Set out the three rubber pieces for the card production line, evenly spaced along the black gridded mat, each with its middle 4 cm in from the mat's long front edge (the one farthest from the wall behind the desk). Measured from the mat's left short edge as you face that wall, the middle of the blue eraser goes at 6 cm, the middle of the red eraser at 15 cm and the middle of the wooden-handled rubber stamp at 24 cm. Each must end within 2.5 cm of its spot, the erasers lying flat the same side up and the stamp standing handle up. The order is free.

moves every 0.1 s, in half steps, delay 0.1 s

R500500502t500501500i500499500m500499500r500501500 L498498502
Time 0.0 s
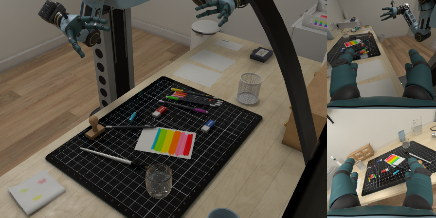C538 R442624511578517439439542433112t519434631i519566631m481566631r481434631e416662602 L552636592423520439439505579112t519566631i519434631m481434631r481566631e555646687

R513504496499498504500t500512500i500488500m500488500r500512500
R535512485500496510500
R563522471503492517500t500511500i500489500m500489500r500511500 L500500502
R585530461505490523500t500510499i500490499m500490499r500510499
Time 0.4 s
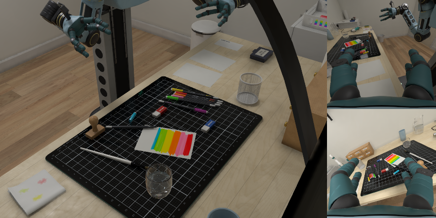C538 R446625509578520441438540432095t519445631i519556632m481556632r481444632e416662601 L552636592423520439439505579112t519566631i519434631m481434631r481566631e555646687

R602536455506488527500t500504501i500494501m500494501r500506501
R609538452505488531500t500517500i500474500m500474500r500526500e488498419
R613540451505488531500t500504500i500494500m500494500r500506500e494496406
R615540449505488533500t500517498i500475497m500475497r500525497e502492397
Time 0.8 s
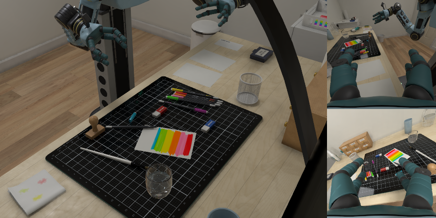C538 R463632501578534447437533429066t519458632i519540633m481540633r481460633e413662590 L552636592423520439439505579112t519566631i519434631m481434631r481566631e555646687

R617542449505488533500t500494500i500509499m500509499r500491499e507486390
R617540449505488533500t500494500i500510499m500510499r500490499e517478387
R617540449505488533500e530472387
R617540449505488531500e541466389
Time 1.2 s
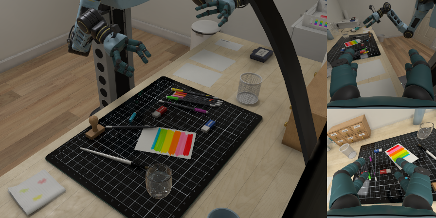C538 R484640492573550454438523425070t519456632i519542631m481542631r481458631e414660572 L552636592423520439439505579112t519566631i519434631m481434631r481566631e555646687

R617540449503486531500e553462391
R615540449503486531500e567456397
R615540447503488533500e581452405
R615540447505488533500e596446418
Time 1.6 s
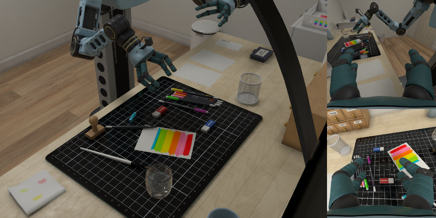C538 R504648482566565462440514421075t519455631i519546631m481546631r481454631e422654553 L552636592423520439439505579112t519566631i519434631m481434631r481566631e555646687

R617540449505488531500e608440428
R617540449503486531500e620432442
R617540451503486531500e625422452
R613542453504488529500e626404457
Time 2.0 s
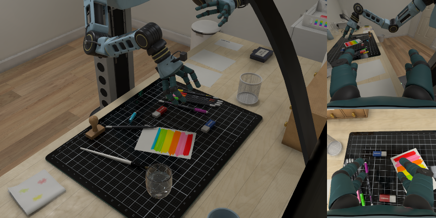C538 R524656473555578470445507417075t519455631i519546631m481546631r481454631e440644540 L552636591423520439439505579112t519566631i519434631m481434631r481566631e555646687

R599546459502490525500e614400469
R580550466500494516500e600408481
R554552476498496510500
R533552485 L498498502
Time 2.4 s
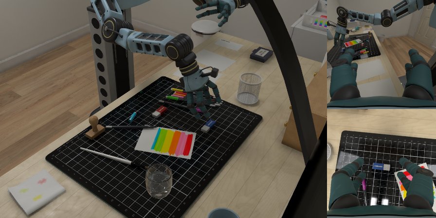C538 R541665466545586475449501414075t519455631i519546631m481546631r481454631e460628534 L552636592423520439439504579112t519566631i519434631m481434631r481566631e555646687

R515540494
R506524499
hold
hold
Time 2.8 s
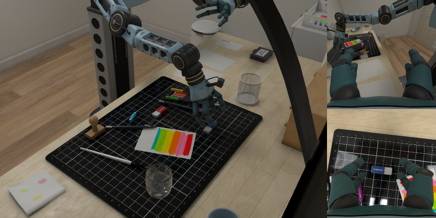C538 R544672464544586475450500413075t519455631i519546631m481546631r481454631e467622535 L552636591423520439439505579112t519566631i519434631m481434631r481566631e555646687

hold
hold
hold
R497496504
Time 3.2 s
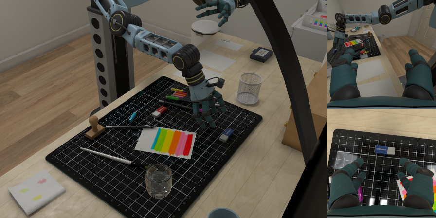C538 R544672464544586474450500414075t519455631i519546631m481546631r481454631e468622535 L552636592423520439439505579112t519566631i519434631m481434631r481566631e555646687

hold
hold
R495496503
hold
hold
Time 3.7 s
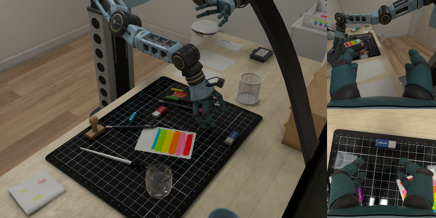C538 R544672464544586474450500414075t519455631i519546631m481546631r481454631e467622535 L552636592423520439439505579112t519566631i519434631m481434631r481566631e555646687

R497498504
R500498502498500498500
R509496495492502487500
R516494488484504475500
R523492483479504466500
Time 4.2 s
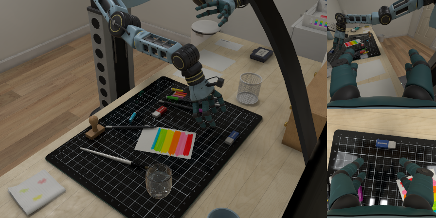C538 R544671464546585473449500414075t519455631i519546631m481546631r481454631e467623535 L552636592423520439439505579112t519566631i519434631m481434631r481566631e555646687

R525492482477504464500
R525492480477504464500
R523492479477504464500
R525492480478504462500
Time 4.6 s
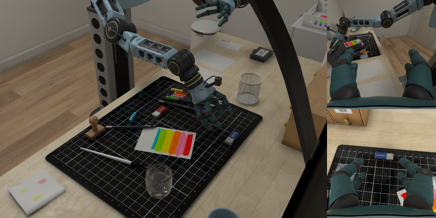C538 R549670460560571462447499415075t519455631i519546631m481546631r481454631e462630536 L552636592423520439439505579112t519566631i519434631m481434631r481566631e555646687

R525492480478504462500
R525492480476504462500
R525492480477504464500
R524492477480506471500
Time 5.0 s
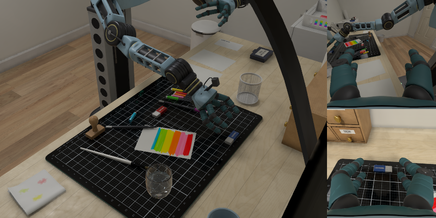C538 R554669456572551453446500416075t519455631i519546631m481546631r481454631e462633538 L552636591423520439439505579112t519566631i519434631m481434631r481566631e555646687

R524492477485506477500
R516494486
hold
hold
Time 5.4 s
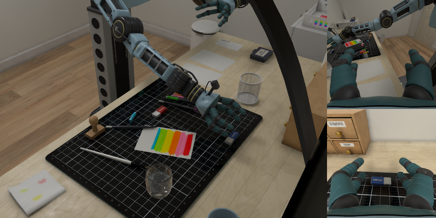C538 R558667451577535447443500417075t519455631i519546631m481546631r481454631e470627539 L552636591423520439439505579112t519566631i519434631m481434631r481566631e555646687

hold
hold
hold
hold
R497500506 L498502502
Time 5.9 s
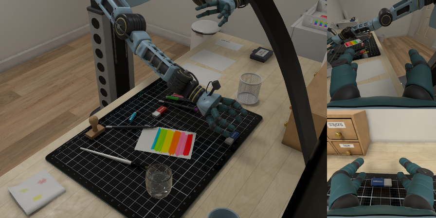C538 R559667451577534447443500418075t519455631i519546631m481546631r481454631e471625539 L552636592423520439439504579112t519566631i519434631m481434631r481566631e555646687

R497514506e506508501 L498516502e500516498
R497532504e506524501 L498534502e500534498
R497548504e506542499 L500548502e501550496
R497550504e502552500 L500550502e503554496
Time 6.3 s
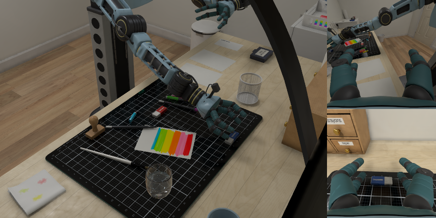C538 R559671451577534447443500418075t519455631i519546631m481546631r481454631e472626539 L552640592423520439439505579112t519566631i519434631m481434631r481566631e554648687

R497540504e500546500 L500542502e501546496
R497522504e500530500 L498526502e501528496
Re500512500 Le503512496
hold
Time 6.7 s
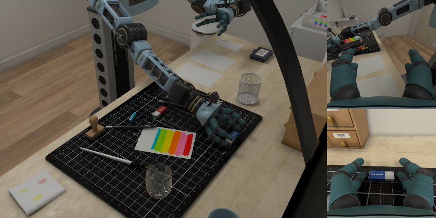C538 R559678451577534447443500418075t519455631i519546631m481546631r481454631e472634539 L552647592423520439439505579112t519566631i519434631m481434631r481566631e554656687

hold
hold
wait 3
Re505498505
hold
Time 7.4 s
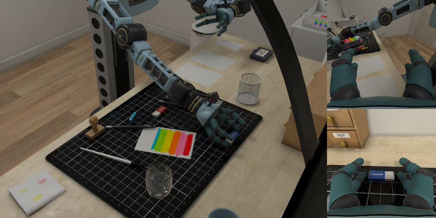C538 R559678451577534447443500418075t519455631i519546631m481546631r481454631e472635538 L552647592423520439439504579112t519566631i519434631m481434631r481566631e555657687

hold
hold
R495500505t500501500i500497500m500497500r500503500e506490501
R495502505t500511500i500488500m500488500r500513500e505484497
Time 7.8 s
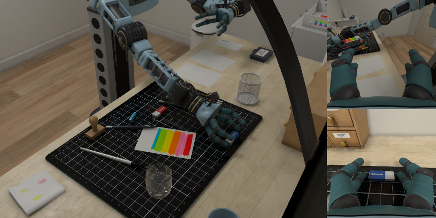C538 R559678451577534447443500418075t519455631i519546631m481546631r481454631e473635539 L552647592423520439439505579112t519566631i519434631m481434631r481566631e555657687

R497504508i500488500m500488500e503486494
Rt500510500i500490500m500490500r500506500e501492496
R495498503t500503500i500493500m500493500r500507500
R494494501t500507499i500486498m500483498r500516498e499510506
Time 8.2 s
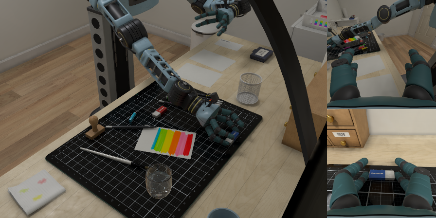C538 R559679451577534447443500418054t519465631i519535631m481538631r481463631e473633538 L552647592423520439439505579112t519566631i519434631m481434631r481566631e555657687

R494474501t500513497i500478495m500474495r500527495
R495450505i500480495m500473494r500527494
R484440528t500496501i500509502m500496500r500504500
R467444556498498498500t500491502m500495500r500505500
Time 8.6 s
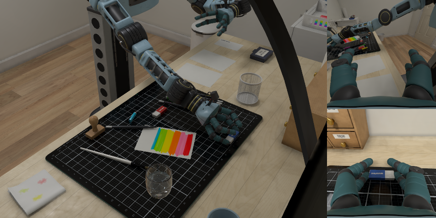C538 R559675451577535447443500418024t519476629i519517628m481536631r481464631e473638541 L552647591423520439439504579112t519566631i519434631m481434631r481566631e555657687

R447460581m500494500r500506500
R432478599m500492499r500507499 L498498502
R422492609500498498500i500503500r500508499e444596599
R418500615500496500500m500491499r500509499e442582602
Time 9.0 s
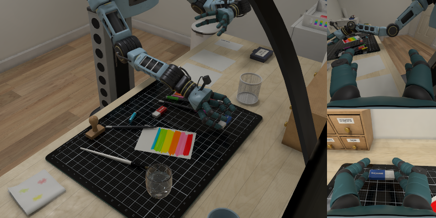C538 R551668462578534447444500417047t519468631i519531631m481537632r481463631e466658555 L552647592423520440439504579112t519566631i519434631m481434631r481566631e555657687

R418504615m500490499r500510499e437568604
R419504617m500489499r500511499e434556601
R420504615500496498500m500488499r500512499e430544602
R418504615500494498500r500513499e427534604
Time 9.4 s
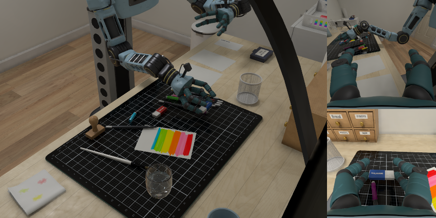C538 R537668482578535448444499417049t519468631i519533631m481537631r481463631e455671573 L552647592423520440439504579112t519566631i519434631m481434631r481566631e555657687

R418506615m500487498r500513498e425522604
R420506615m500486498r500514498e423512607
R419506617500496500500m500485498r500515498e418502609
R420504615500494500500m500484498e401490602
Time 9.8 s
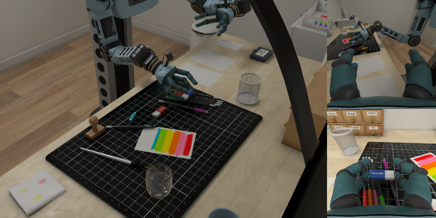C538 R523669502579534449446500416049t519468631i519533631m481537631r481463631e442676592 L552647592423520440439504579112t519566631i519434631m481434631r481566631e555656687

R422508609r500516498e387478592
R430516602m500483497r500517497
R438526588m500482497r500518497
R448534573
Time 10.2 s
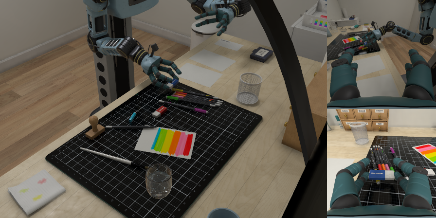C538 R510670521580534450447499415049t519468631i519533631m481537631r481464631e425673609 L552647592423520440439505579112t519566631i519434631m481434631r481566631e555656687

R461536555m500481497r500519497
R472536538m500480496r500520496
R482528524m500479496
R490516513r500521496
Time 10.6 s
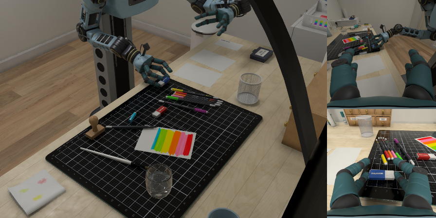C538 R503676532580534451448500415049t519468631i519533631m481536631r481464631e413666620 L552647592423520439439505579112t519566631i519434631m481434631r481566631e555656687

Rm500478496r500522496
hold
Rm500477495r500523495
Rm500476495
Rm500475495r500524495
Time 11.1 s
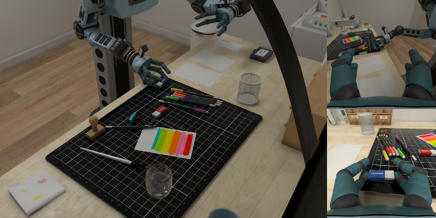C538 R501678533580534451448500415049t519468631i519533631m481536631r481464631e411664621 L552647592423520439439505579112t519566631i519434631m481434631r481566631e555656687

Rm500475494r500525495
R498500500m500474494
Rm500473494r500526494
Rr500527494
Rm500472493
Rr500528494
Rm500471493r500529493
Rt500494500i500506500m500476495r500524495
Rt500486500i500513500m500484498r500515498
Rm500486498r500513498
Rm500488499r500512499
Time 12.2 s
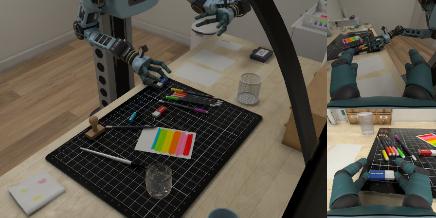C538 R501678533580534451448500415065t519459631i519540632m481536631r481464631e411664620 L552647592423520439439505579112t519566631i519434631m481434631r481566631e555656687

Rm500489499r500510499
Rm500491499r500508499
Ri500501500m500493499r500507500
Rm500495499r500505500
Rm500496500r500504500
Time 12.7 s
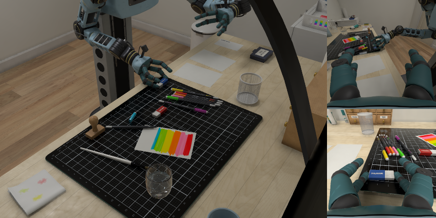C538 R501678533580534451448500415075t519454631i519545631m481537631r481463631e411664620 L552647592423520439439505579112t519566631i519434631m481434631r481566631e555656687

Rm500498500r500502500
Rm500499500r500501500
Rm500501500r500499500
Rm500503500r500498500
Rm500504500r500497500
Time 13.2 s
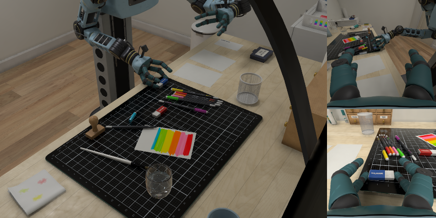C538 R501678533580534451448500415075t519454631i519545631m481538631r481462632e411664620 L552647592423520439439505579112t519566631i519434631m481434631r481566631e555656687

Rm500506500r500495500
Rm500506500r500494500
R500498498
R507480491502500502500e509514481
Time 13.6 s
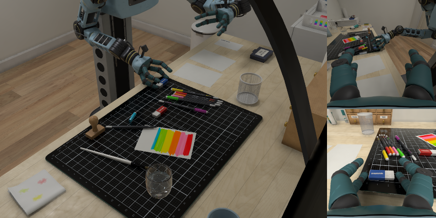C538 R501678533580534451448500415075t519454631i519545631m481543631r481457632e411664620 L552647592423520439439505579112t519566631i519434631m481434631r481566631e555656687

R516460478505500507500e528528466
R520446461510500516500e562548441
R521444445518502527500e593558409
R513456429523504536500e604556376
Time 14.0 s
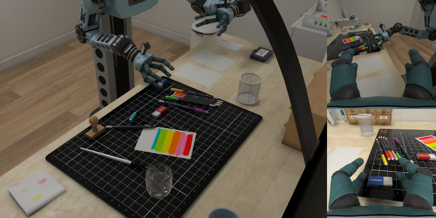C538 R504673530579538452449500414075t519454631i519545631m481545631r481455632e415668615 L552647592423520439439505579112t519566631i519434631m481434631r481566631e555656687

R504470420524504538500e596542353
R497484413524504540500e566522332
R494492410524504540500e536498317
R492494410524506540500e515474312
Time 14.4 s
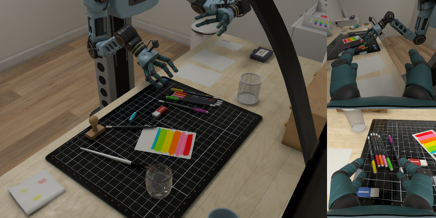C538 R506668517568560458447501415076t519454631i519545631m481545631r481455632e430676592 L552647592423520439439505579112t519566631i519434631m481434631r481566631e555657687

R492494410526506540500e506454319
R494494410526504540500e506436331
R494494410524504538500e507422347
R493500412524504538500e511412366
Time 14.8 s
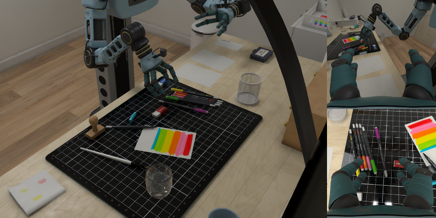C538 R505668501550580468445501417076t519454631i519545631m481545631r481455632e432670561 L552647592423520439439505579112t519566631i519434631m481434631r481566631e555657687

R493504416523504536500e513410387
R493516430516502527500e505426418
R494524446e493450450
R496522471501500504500e489474478
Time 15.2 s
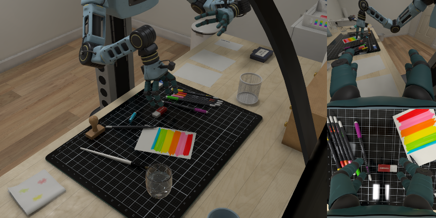C538 R503669487530593479443500418076t519454631i519545631m481545631r481455632e434655540 L552647591423520439439505579112t519566631i519434631m481434631r481566631e555657687

hold
R502504500
hold
hold
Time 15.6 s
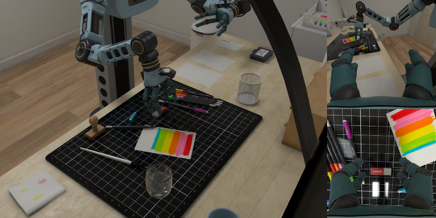C538 R502672483528594480442500418076t519454631i519545631m481545631r481455632e432652537 L552647591423520439439505579112t519566631i519434631m481434631r481566631e555656687

hold
hold
hold
R499498504
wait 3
R497516504502504500500e492498499
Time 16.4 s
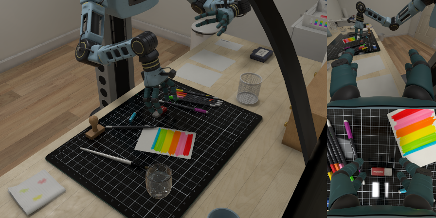C538 R503672483529594480443500418076t519454631i519545631m481545631r481455632e432652537 L552647591423520439439505579112t519566631i519434631m481434631r481566631e555656687

R495532503502508500500e482498497
R495540503e482500499
R496534501
R498520502
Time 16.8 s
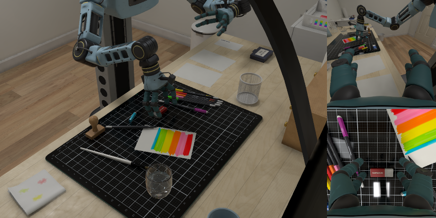C538 R502677483528594480440500420076t519454631i519545631m481545631r481455632e430652537 L552647591423520439439504579112t519566631i519434631m481434631r481566631e555657687

hold
hold
hold
R500500502t500506500i500495500m500495500r500504500
R500502502t500512500i500489500m500489500r500511500
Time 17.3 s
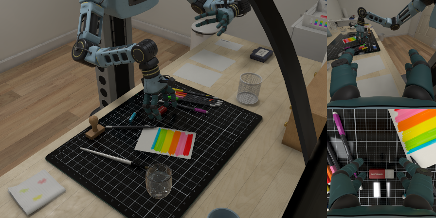C538 R502679483528594480440500420075t519454631i519545631m481545631r481455632e429653538 L552647591423520439439505579112t519566631i519434631m481434631r481566631e555657687

R500504502t500512500i500489500m500489500
Rt500501500i500499500m500499500r500500499
Rt500504499i500493499m500492499r500507499
R500496502t500510498i500484497m500482497r500517497
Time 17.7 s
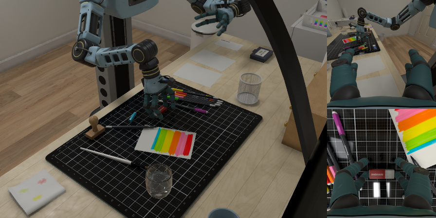C538 R502680483528594479440500420058t519464631i519537631m481539631r481461631e429653538 L552647592423520439439505579112t519566631i519434631m481434631r481566631e555657687

R499476504t500517496i500474494m500472494r500527494
R497452508t500514497i500478494m500472494r500527494
R487440532t500494502i500509502m500495500r500505500e480480487
R475446559e458484494
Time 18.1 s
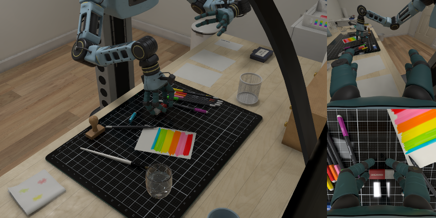C538 R502675484528594480440500420019t519479628i519514627m481536631r481464631e429652537 L552647591423520439439504579112t519566631i519434631m481434631r481566631e555657687

R464468588m500494500r500506500e438496509
R458490605500498500500m500493500r500508500e423494516
R457508607m500492500r500509500e422496522
R461520597m500491500r500510500e433502528
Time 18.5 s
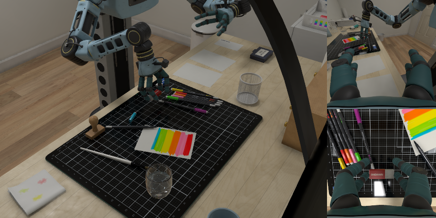C538 R496670498528593478440500420048t519468631i519532631m481537631r481463631e419650538 L552647592423520439439504579112t519566631i519434631m481434631r481566631e555657687

R470530578m500490499r500510499
R477538559m500489499r500511499
R484540536m500488499
R491534521m500487498r500512498
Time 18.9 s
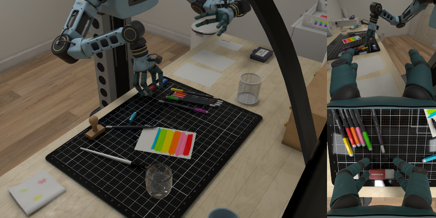C538 R492676511528594479440500420049t519468631i519532631m481537632r481463632e408651543 L552647592423520439439504579112t519566631i519434631m481434631r481566631e555657687

R495522509m500486498r500513498
Rm500485498r500514498
hold
Rm500484498r500515498
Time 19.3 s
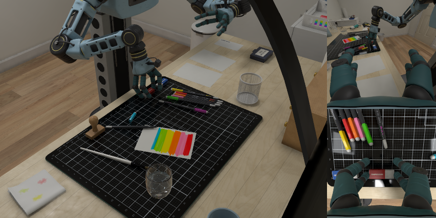C538 R491679512528594479440500420049t519468631i519532631m481537632r481463632e406652546 L552647591423520439439505579112t519566631i519434631m481434631r481566631e555657687

Rm500483497r500516497
Rt500493500i500507500m500490498r500510498
Rt500486500i500514500m500498499r500502499
Rm500500499r500500499
Rm500501500r500499500
Rm500502500r500497500
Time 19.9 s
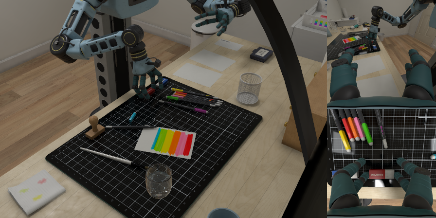C538 R491679512528594479440500420070t519456631i519543631m481538631r481462631e406652546 L552647591423520439439504579112t519566631i519434631m481434631r481566631e555657687

Rm500503500r500496500
Rm500505500r500495500
Rm500506500r500494500
R500494502m500505500
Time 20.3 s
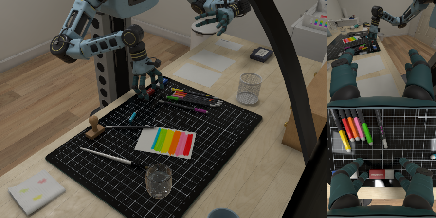C538 R491679512528594479441500420076t519454631i519546631m481541631r481459631e406652545 L552647592423520439439505579112t519566631i519434631m481434631r481566631e555657687

R498474500
R495452495m500502500
R480438475500510500500e509486483
R463436452500520500500e497472477
